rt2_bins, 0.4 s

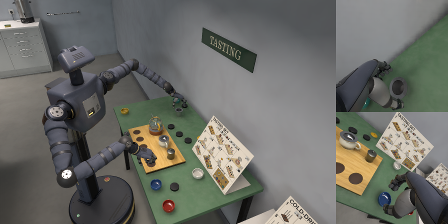R 503 -66 174, 0 0 -100, 77 64 0, 44, tips 15 17 124, 24 76 125, 6 76 125, -10 40 66, -21 39 59. L 427 675 108, 0 -1 -100, -77 -64 0, 82, tips 15 1 125, 21 -96 125, 4 -95 125, -13 -96 122, -27 -93 108. Base. Camera 994 -901 1186, -32 76 -56, 92 39 0

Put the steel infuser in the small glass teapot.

0 128 128 128 128 128 128 138 128 128 128 128 128 128 128 128 128 128 128 128 128 128 128 129 130 123 128 128 127 38 128 128 128 128 128 128 128 128 128 128 128 128 128 128 128 128 128 128
